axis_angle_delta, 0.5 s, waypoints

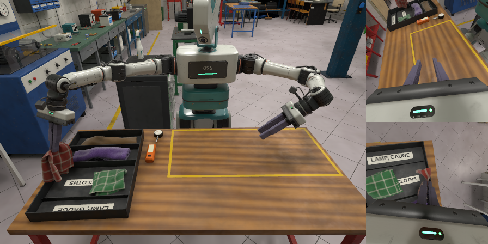R 613 -634 990, 26 -23 -94, -30 -94 15, 3. L 510 208 979, -4 -75 -67, -99 13 -9, 40. Base. Camera 1299 -106 1535, -85 -2 -53, -1 100 -2

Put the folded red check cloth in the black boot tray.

right position: 0.9 4.5 -5.7; rotation: -0.69 0.72 0.09 11.7; gripper: 0.0
left position: 0.0 0.0 0.0
base: 0.0 0.0 0.0
